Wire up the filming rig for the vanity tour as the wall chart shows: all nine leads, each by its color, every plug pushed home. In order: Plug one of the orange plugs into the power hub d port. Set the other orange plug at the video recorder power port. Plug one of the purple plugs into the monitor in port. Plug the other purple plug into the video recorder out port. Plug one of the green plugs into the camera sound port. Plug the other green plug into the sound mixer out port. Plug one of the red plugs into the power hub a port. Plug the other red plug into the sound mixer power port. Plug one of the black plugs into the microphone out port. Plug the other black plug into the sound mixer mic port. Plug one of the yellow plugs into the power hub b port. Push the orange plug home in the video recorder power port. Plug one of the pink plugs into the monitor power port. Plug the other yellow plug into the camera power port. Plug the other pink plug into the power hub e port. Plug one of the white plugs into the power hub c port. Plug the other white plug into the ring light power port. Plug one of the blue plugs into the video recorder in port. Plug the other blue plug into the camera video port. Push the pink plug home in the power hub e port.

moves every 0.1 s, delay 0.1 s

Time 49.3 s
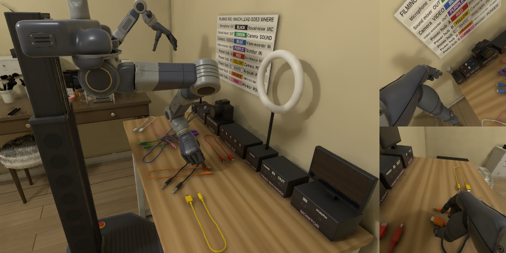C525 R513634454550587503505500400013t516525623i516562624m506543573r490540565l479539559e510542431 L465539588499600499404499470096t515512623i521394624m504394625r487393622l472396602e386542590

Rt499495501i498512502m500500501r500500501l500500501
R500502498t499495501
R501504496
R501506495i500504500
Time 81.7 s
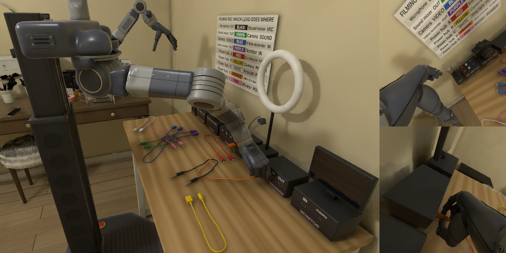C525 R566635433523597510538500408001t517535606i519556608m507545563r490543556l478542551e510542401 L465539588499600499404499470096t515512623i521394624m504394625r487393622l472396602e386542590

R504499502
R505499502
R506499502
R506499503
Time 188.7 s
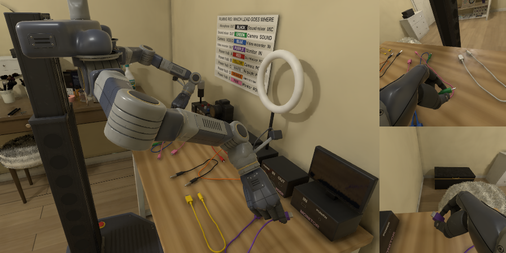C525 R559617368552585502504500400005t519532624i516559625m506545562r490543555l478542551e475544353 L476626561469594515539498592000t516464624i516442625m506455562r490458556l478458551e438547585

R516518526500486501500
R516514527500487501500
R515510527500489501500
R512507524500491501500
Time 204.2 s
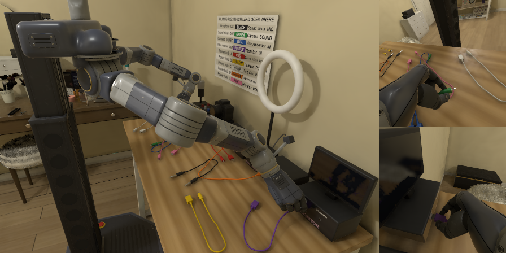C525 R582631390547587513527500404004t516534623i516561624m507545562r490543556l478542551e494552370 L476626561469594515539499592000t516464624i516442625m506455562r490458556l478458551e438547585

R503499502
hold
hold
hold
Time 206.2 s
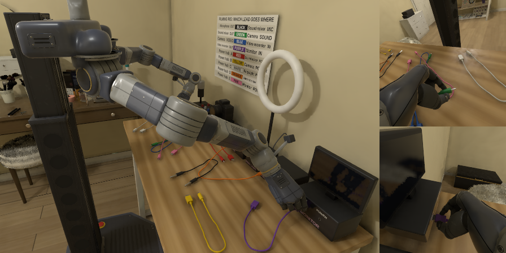C525 R583631391548587513527500404004t513534623i516561624m507545562r490543556l478542551e495552371 L475626561469594515539499592000t516464624i516442625m506455562r490458556l478458551e438547585

R504500502
R505500503t509533484
R506501503
hold
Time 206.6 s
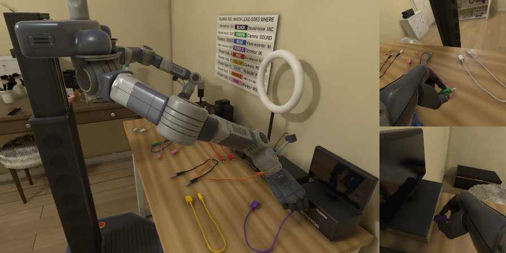C525 R583630390547587513526500404003t510534622i516561624m507545562r490543556l478542551e495552372 L475626561469594515539498592000t516464624i516442625m506455562r490458556l478458551e438547585

Rt512533484
hold
hold
R503501505500503499500
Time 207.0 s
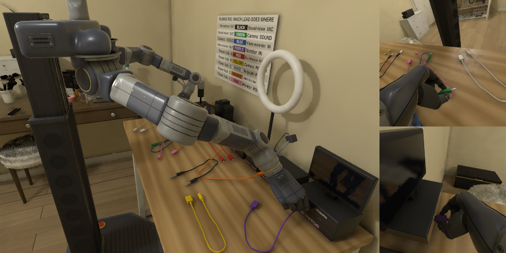C525 R583630390547587513526500404003t510534622i516561624m507545562r490543556l478542551e495552372 L475626561469594515539499592000t516464624i516442625m506455562r490458556l478458551e438547585

R503501506500507499500
R503502507500509499500t513533484
R503502507500508500500
R503502507501505500500
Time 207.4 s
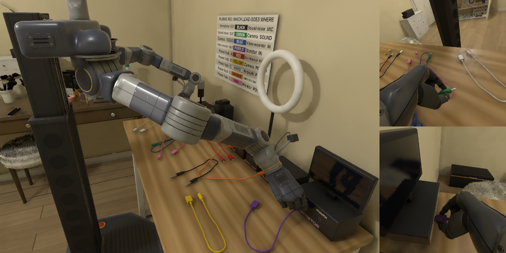C525 R583631391549587507514499401003t510535622i516561625m507545562r490543556l478542551e498553376 L475626561469594515539498592000t516464624i516442625m506455562r490458556l478458551e438547585

Rt515533484i507465481
hold
hold
hold
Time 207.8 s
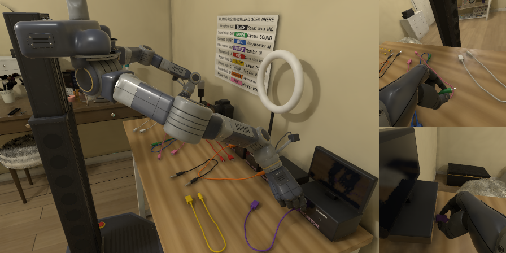C525 R583631392549587506513500401004t514534623i516561624m507545562r490543556l478542551e498553377 L475626561469594515539498592000t516464624i516442625m506455562r490458556l478458551e438547585

hold
hold
R504501501500496499500
R504501501500494499500 Lt503478491
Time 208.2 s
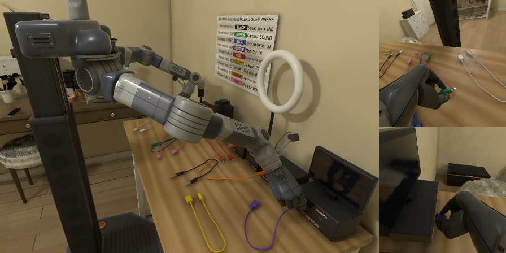C525 R583631392549587507515500401004t514534623i516561624m507545562r490543556l478542551e498553377 L475626561469594515539499592000t516464624i516442625m506455562r490458556l478458551e438547585

R505501501500495500500
R505501501500496500500
hold
hold
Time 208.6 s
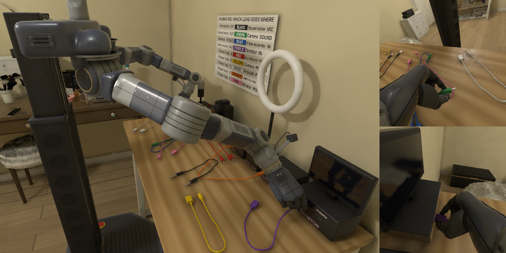C525 R584631392548587509520499402004t515534623i516561624m507545562r490543556l478542551e497553375 L475626561469594515539499592000t516464624i516442625m506455562r490458556l478458551e438547585

hold
R504501501501499499500
R504501500501498499500
R504501500500498500500
R504501500500498500500
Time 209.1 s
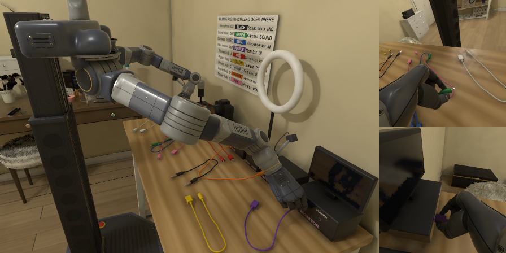C525 R584631391548587511522500402004t515534623i516561624m507545562r490543556l478542551e497553374 L475626561469594515539499592000t516464624i516442625m506455562r490458556l478458551e438547585

hold
hold
hold
R502500500
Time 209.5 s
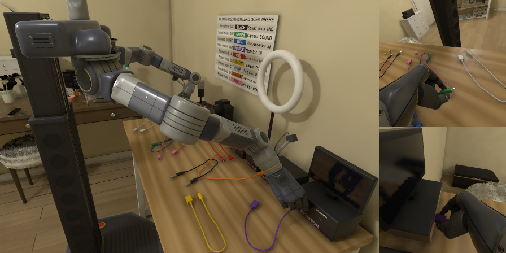C525 R584631391548587511523500403004t515534623i516561624m507545562r490543556l478542551e496552374 L475626561469594515539499592000t516464624i516442625m506455562r490458556l478458551e438547585

R500500499
R498500498
R497500498
hold
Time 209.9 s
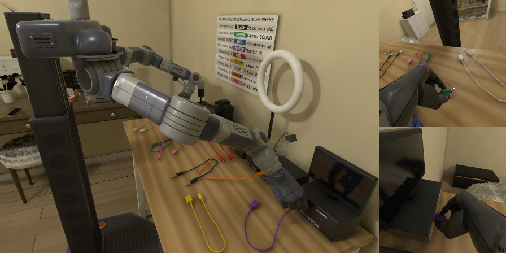C525 R583631391548587512523500403004t516533623i516561624m507545562r490543556l478542551e496552373 L476626561469594515539499592000t516464624i516442625m506455562r490458556l478458551e438547585

hold
R499500499t507526489i505474487
R500500500t502510497i501491497
Rt500499500i500501500
R500500500t500498500i500502500
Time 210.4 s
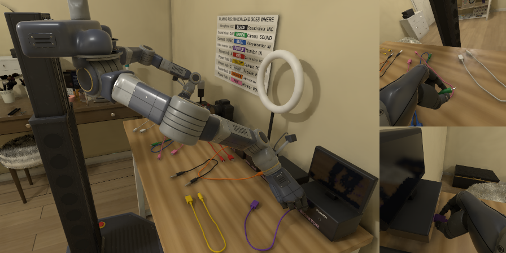C525 R583631391548587511523500403006t516532624i516561625m507545562r490543556l478542551e496552373 L476626561469594515539499592000t516464624i516442625m506455562r490458556l478458551e438547585

Rt501497500i500503500
Rt501497500i500504500
Rt500493500i499507500m500499505r500498504l501498502
Rt499495501i499504501m500498507l501498505
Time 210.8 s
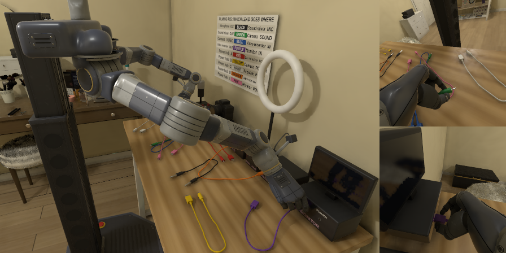C525 R584631391548587511523500403013t516528624i516566625m507545563r490543557l478541551e496552373 L476626561469594515539499592000t516464624i516442625m506455562r490458556l478458551e438547585

R498498500t499494501i500505501m500498508r500498507l500499504
R495490498m499500506r500500504l500499503
R491482497i500503500m500500502r500500504l500500502
R485485498500495501500m500500502
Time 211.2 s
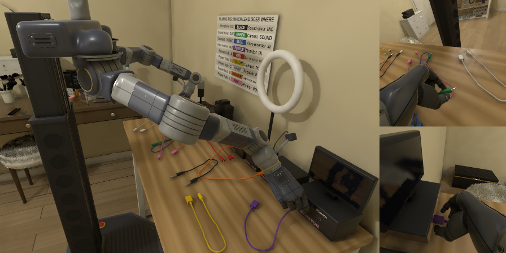C525 R582627391548587511523500403020t515522625i515572626m506543572r490541563l478539556e495550371 L476626561469594515539499592000t516464624i516442625m506455562r490458556l478458551e438547585

R480493500499490502500m500500502r500500502l500500502e485494481
R477498504499487502500r500500502
R475500510499486502500m500501502l500500502
R474500512498486503500r500499501
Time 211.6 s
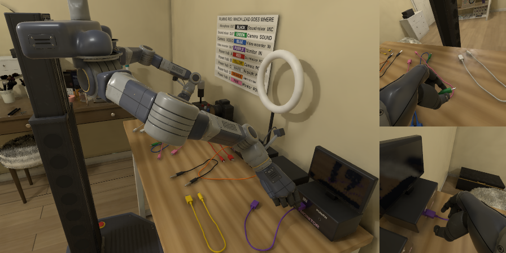C525 R572626393543589518540499408021t515522625i515573625m506543574r490541566l478539558e488546363 L476626561469594515539499592000t516464624i516442625m506455562r490458556l478458551e438547585

R473502512498485503500
R473504511499485503500
R474507509499486503500 Lt501478491
R477508508499487502500
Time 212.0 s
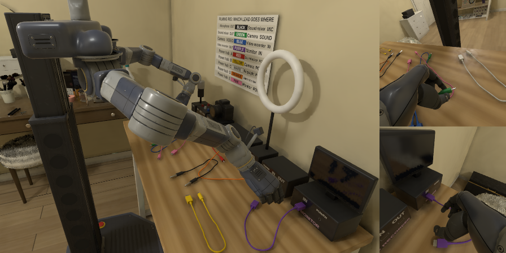C525 R560628398534591524559499420021t515522625i515573625m507544574r490540566l478539559e482543357 L476626561469594515539499592000t516464624i516442625m506455562r490458556l478458551e438547585

R479509507499488502500
R483509506499491502500
R488508504500493502500
R493504502500496501500
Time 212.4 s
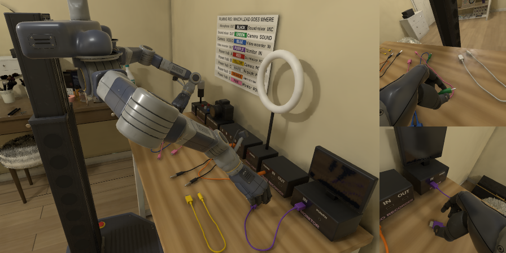C525 R553632400527592528571500429021t515522625i515573625m507544574r490540566l478539559e479543355 L476626561469594515539499592000t516464624i516442625m506455562r490458556l478458551e438547585

hold
hold
hold
R499500500
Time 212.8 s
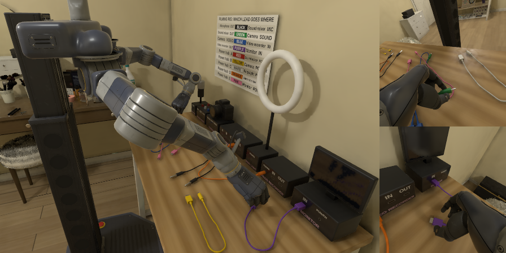C525 R552632400527592528571500430021t515522625i515573625m507544574r490540566l478539559e478543355 L476626561469594515539499592000t516464624i516442625m506455562r490458556l478458551e438547585

R500503500500499500500
R501507501
R501510501500498500500
R501512500500497500500
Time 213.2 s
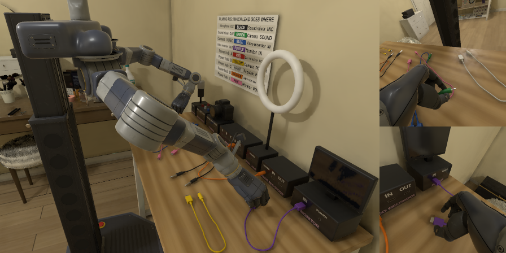C525 R553635401526592528573500431021t515522625i515573625m507544574r490540566l478539559e479545355 L476626561469594515539499592000t516464624i516442625m506455562r490458556l478458551e438547585

R500511500
R499508500
hold
hold
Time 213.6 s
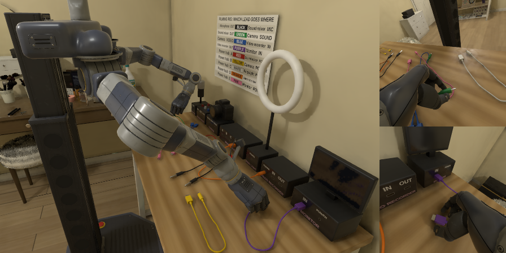C525 R553639401526592529574501433021t515522624i515573625m507544574r490540566l478539559e479548356 L476626561469594515539499592000t516464624i516442625m506455562r490458556l478458551e438547585

Rt500504500i500496500
Rt500505500i500495500
Ri500495500
Rt499505500i500495500
Rt499505500i500495500
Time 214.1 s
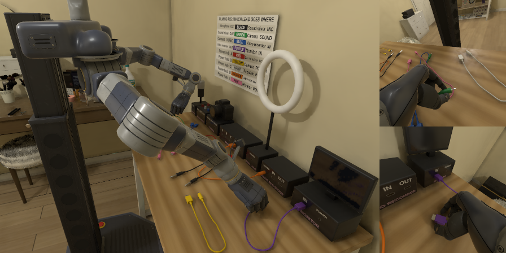C525 R553639401526592529574501433015t516526625i515568626m507544574r490540566l478539559e479548356 L476626561469594515539499592000t516464624i516442625m506455562r490458556l478458551e438547585

Rt499505500i500495500
Rt499505500i500494500
Rt499505500i500494500
Rt499506500i501494500
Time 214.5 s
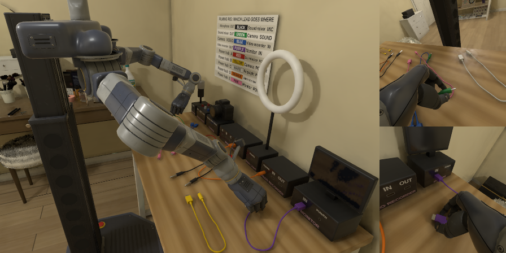C525 R553639401526592529574501433008t516530625i515562626m507544575r490540566l478539559e479548356 L476626561469594515539499592000t516464624i516442625m506455562r490458556l478458551e438547585

Rt500510497i501492497m500500499
Rt502525490i504478490m500500497r500500498l501500498
Rt504537482i507466481r500500497
Rt503531486i506471485m500500497l501501497
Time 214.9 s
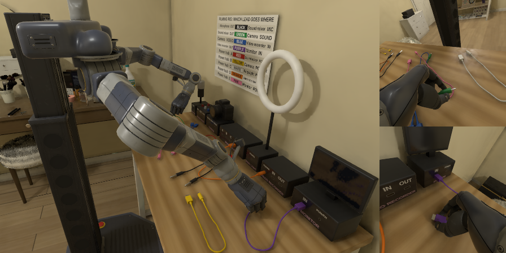C525 R553639401526592529574501433005t516532625i516560625m507544573r490540565l479539558e479548356 L476626561469594515539499592000t516464624i516442625m506455562r490458556l478458551e438547585

Rt501522492i504478491m500500497r500500497
Rt500517494i503482493m500500497r500500497l500500498
R500499500m500500497r500500497l500500498
R501492503500503500500t501518494m500500497r500500497l500500498
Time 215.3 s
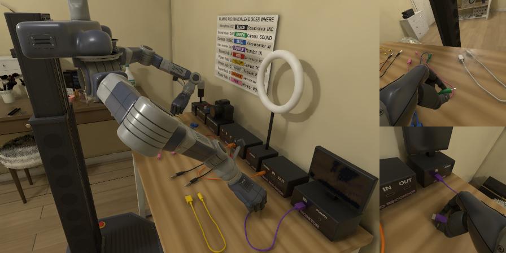C525 R553639401526592529574501433005t516532624i516560625m507544569r490540561l479540555e479548356 L476626561469594515539499592000t516464624i516442625m506455562r490458556l478458551e438547585

R503485505500506500500
R507485508500509499500m500500497r500501497l500501498
R509489511500511500500
R510492511500512500500m500500497l500501498
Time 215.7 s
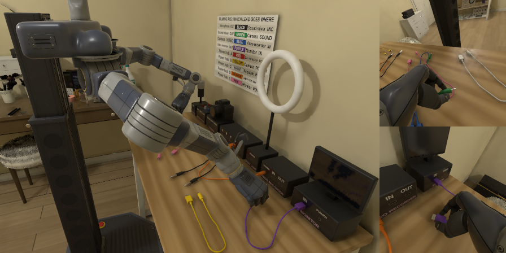C525 R556634403529592526566500425005t516532624i516560625m507544566r491540558l479541553e484547359 L476626561469594515539499592000t516464624i516442625m506455562r490458556l478458551e438547585

R511494510500512500500m500500497r499501499
R511495509500511500500
R510496510500511500500
R510497510500512500500m500501500r500501499
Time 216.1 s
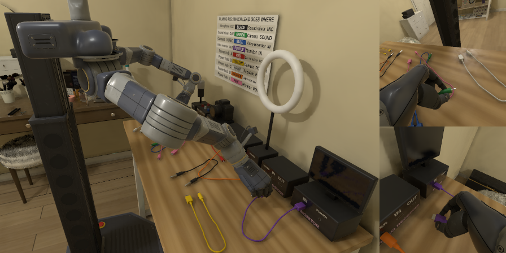C525 R561631408533592521552501414005t516532624i516560625m507544563r490541557l478542551e491549366 L476626561469594515539499592000t516464624i516442625m506455562r490458556l478458551e438547585

R510498509499512500500
R507498507499509500500
R504499506500506500500
Lt503478491
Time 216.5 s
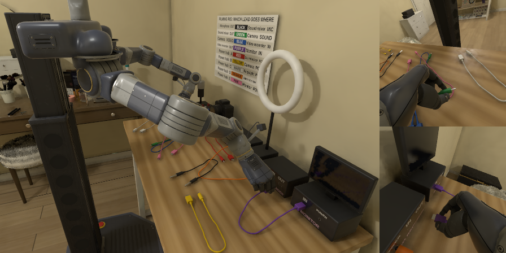C525 R565631411535592514538500407006t516532624i516560625m507545563r490542556l478542551e496551373 L476626561469594515539499592000t516464624i516442625m506455562r490458556l478458551e438547585

hold
hold
hold
R506499502500502500500
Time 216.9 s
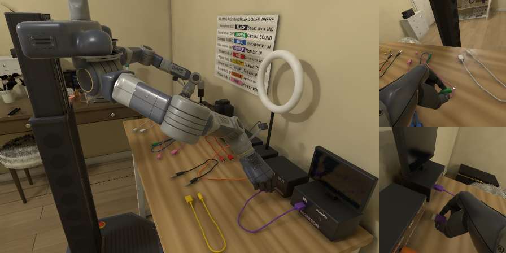C525 R565631412535592514536500407006t516532624i516560625m507545563r490542556l478542551e496552373 L476626561469594515539499592000t516464624i516442625m506455562r490458556l478458551e438547585

R512499503500504500500
R511499505
R508499505
R506499504
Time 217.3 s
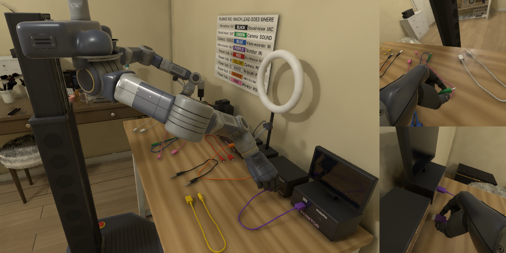C525 R570631413536592513533500406006t516532624i516560625m507545563r490542556l478542551e499552378 L476626561469594515539499592000t516464624i516442625m506455562r490458556l478458551e438547585

R505499502
R504499502
R502499501
R501499501
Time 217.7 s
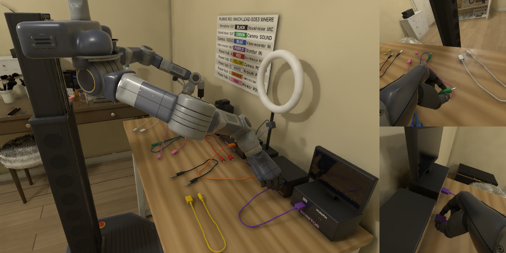C525 R572631414536592513533500406006t516532624i516560625m507545563r490542556l478542551e500552379 L476626561469594515539499592000t516464624i516442625m506455562r490458556l478458551e438547585

R502499500
R502500500
R502500501
Rt504521492i504481492r500501499
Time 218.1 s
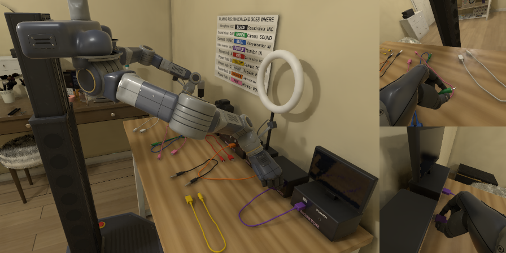C525 R573631414536592513533500406006t515532624i516560625m507545563r490542556l478542551e500553380 L475626561469594515539499592000t516464624i516442625m506455562r490458556l478458551e438547585

Rt505525491i505477490
Rt505528488i505473487
Rt506531486i507470485
Rt507536482i508465481
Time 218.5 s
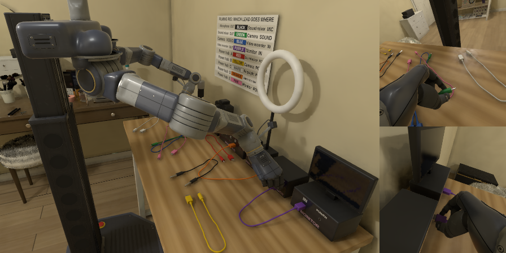C525 R573631415536593513533500406005t515532624i516560625m507545563r490543556l478542551e500553380 L476626561469594515539499592000t516464624i516442625m506455562r490458556l478458551e438547585

R502499501t507538481i508464479
R503500502
R504500502t507537481
R504500502
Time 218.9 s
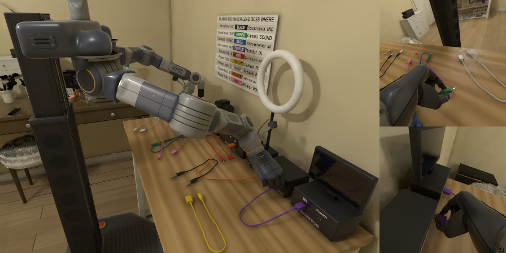C525 R574631415536593513533500406004t514533624i516560625m507545563r490543556l478542551e501553381 L475626561469594515539499592000t516464624i516442625m506455562r490458556l478458551e438547585

R505500502
R506500503
hold
hold
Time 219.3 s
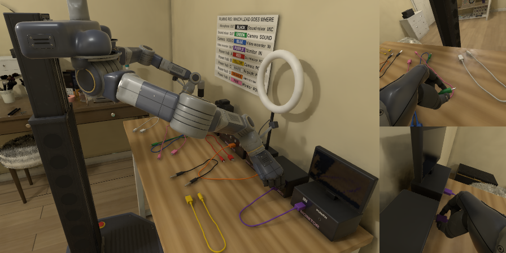C525 R575631415535593513533500405004t512534623i516560625m507545563r490543556l478542551e501553382 L475626561469594515539498592000t516464624i516442625m506455562r490458556l478458551e438547585

Rt511536481
hold
hold
R503500504500502499500t512536481
R503500505500504499500
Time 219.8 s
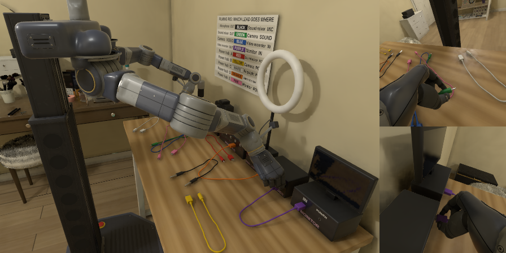C525 R575631415536593512531500405004t512534623i516560625m507545563r490543556l478542551e501553382 L475626561469594515539498592000t516464624i516442625m506455562r490458556l478458551e438547585

R504500505500504499500
R504500504501504500500
hold
R504500503500501499500
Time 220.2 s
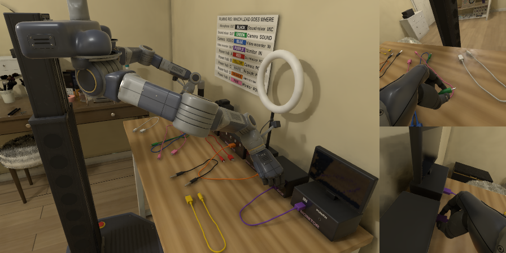C525 R575631416536593510526501403004t514534623i516560625m507545563r490543556l478542551e502554385 L475626561469594515539499592000t516464624i516442625m506455562r490458556l478458551e438547585

R504500502500500499500t511536482i508464480 Lt502478492
R504500502
hold
Lt502477491
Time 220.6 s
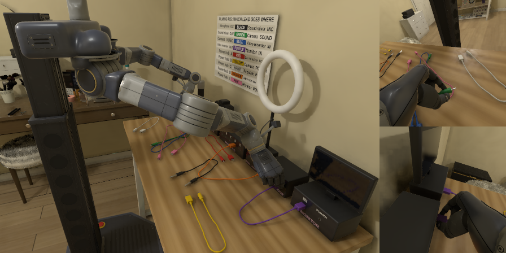C525 R575631416536593510525500403004t514534623i516560625m507545563r490543556l478542551e503554385 L475626561469594515539498592000t516464625i516442625m506455562r490458556l478458551e438547585

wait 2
R502500501
R500500500
R498500499
R497500499
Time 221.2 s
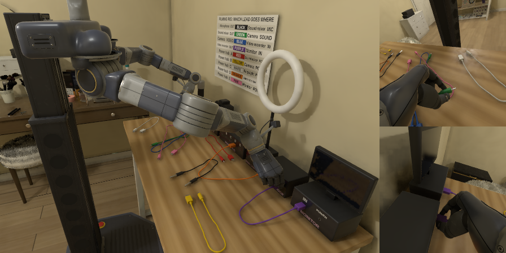C525 R575631416537593510526500403004t515533624i516560625m507545563r490543556l478542551e502553384 L476626561469594515539499592000t516464625i516442625m506455562r490458556l478458551e438547585

hold
hold
hold
hold
